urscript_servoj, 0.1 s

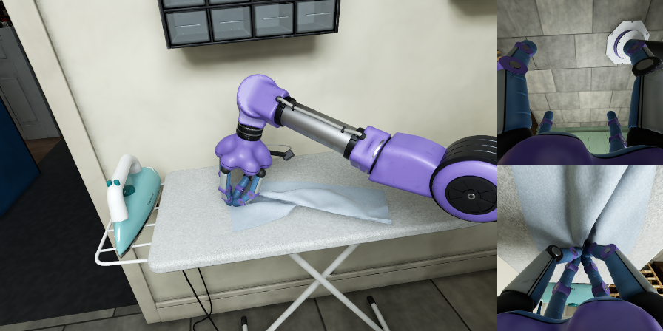R joints 50 -1 52 45 -109 -55, 799 -197 899, 21 19 -96, -6 98 18, 0, tips 0 -9 178, 14 4 178, 1 11 181, -9 1 181. L joints -13 129 122 -81 69 -80, 444 406 1080, 0 0 -100, 0 -100 0, 195, tips 0 110 179, 110 0 179, 0 -110 179, -110 0 179. Camera 360 209 1357, 58 -63 -52, -76 -65 -7
servoj([0.8734, -0.0157, 0.9110, 0.7898, -1.9017, -0.9670]) # right
rq_move(255) # right
set_thumb([0.000, -0.009, 0.178]) # right
set_index([0.014, 0.004, 0.178]) # right
set_middle([0.001, 0.011, 0.181]) # right
set_ring([-0.009, 0.001, 0.181]) # right
servoj([-0.2232, 2.2510, 2.1308, -1.4167, 1.2120, -1.4026]) # left
rq_move(0) # left
set_thumb([0.000, 0.110, 0.179]) # left
set_index([0.110, 0.000, 0.179]) # left
set_middle([0.000, -0.110, 0.179]) # left
set_ring([-0.110, 0.000, 0.179]) # left

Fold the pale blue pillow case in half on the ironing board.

servoj([0.8719, -0.0155, 0.9022, 0.7865, -1.8975, -0.9709]) # right
set_thumb([0.000, 0.021, 0.155]) # right
set_index([-0.028, 0.000, 0.143]) # right
set_middle([0.000, -0.036, 0.139]) # right
set_ring([0.038, 0.000, 0.137]) # right
servoj([-0.2240, 2.2522, 2.1302, -1.4154, 1.2112, -1.4027]) # left
